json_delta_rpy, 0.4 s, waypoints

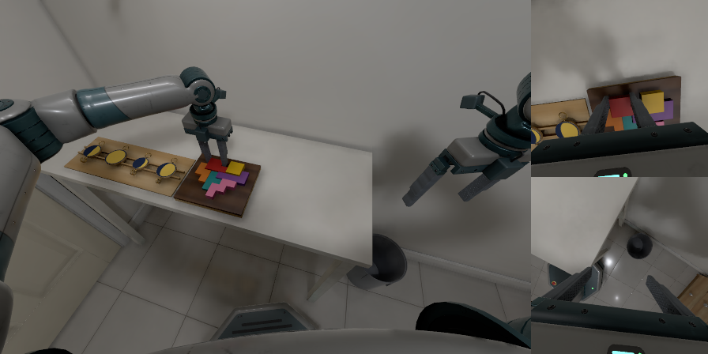R 358 -429 148, 0 0 -100, 0 -100 0, 128. L 628 105 37, 0 0 -100, -37 -93 0, 46. Camera 129 -9 568, 61 -6 -79, -10 -100 0

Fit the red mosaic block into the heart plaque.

{"right": {"position": {"x": 0.1, "y": 0.1, "z": 0.0}, "rotation": {"roll": -0.1, "pitch": -0.1, "yaw": 0.0}}, "left": {"position": {"x": -0.1, "y": -0.7, "z": -0.6}, "rotation": {"roll": 0.1, "pitch": 0.1, "yaw": 0.5}, "grip": 0.45}}
